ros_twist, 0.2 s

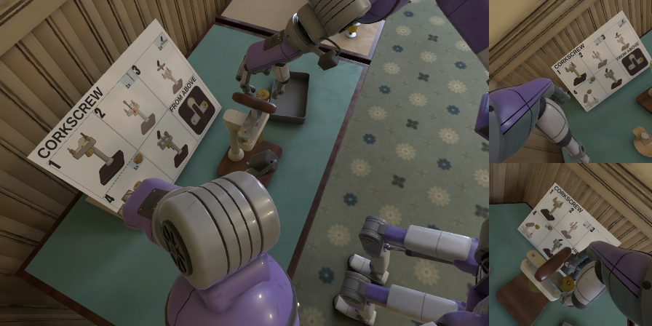R 552 -42 242, 0 0 -100, 95 31 0, 34, tips 14 23 124, 24 71 126, 6 72 125, -10 40 65. L 530 275 297, 0 0 -100, -100 0 0, 96, tips 15 12 123, 21 -106 124, 4 -106 125, -13 -107 122. Camera 375 329 702, 25 -40 -88, -87 -48 -3

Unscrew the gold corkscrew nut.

right_twist: {linear: {x: 0.002, y: 0.000, z: -0.005}, angular: {x: 0.00, y: 0.02, z: -1.51}}
right_gripper: {position: 0.034}
right_thumb: {thumb_x: 0.000, thumb_y: 0.000, thumb_z: 0.000}
right_index: {index_x: 0.000, index_y: 0.000, index_z: 0.000}
right_middle: {middle_x: 0.000, middle_y: 0.000, middle_z: 0.000}
right_ring: {ring_x: 0.000, ring_y: 0.000, ring_z: 0.000}
left_twist: {linear: {x: 0.000, y: 0.000, z: 0.000}, angular: {x: 0.00, y: 0.00, z: 0.00}}
left_gripper: {position: 0.096}
left_thumb: {thumb_x: 0.000, thumb_y: 0.000, thumb_z: 0.000}
left_index: {index_x: 0.000, index_y: 0.000, index_z: 0.000}
left_middle: {middle_x: 0.000, middle_y: 0.000, middle_z: 0.000}
left_ring: {ring_x: 0.000, ring_y: 0.000, ring_z: 0.000}
